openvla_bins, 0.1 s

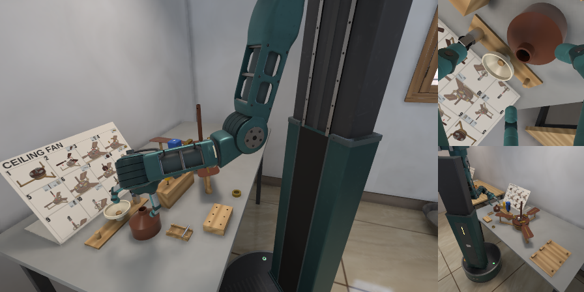R -244 159 620, -36 66 66, -19 65 -74, 112, tips 0 -64 152, 55 32 152, -56 32 152. Base. Camera 1249, -3 -91 -41

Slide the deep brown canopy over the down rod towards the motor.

128 129 128 128 128 128 193 128 128 128 128 128 128 128 128 128 128 128 128
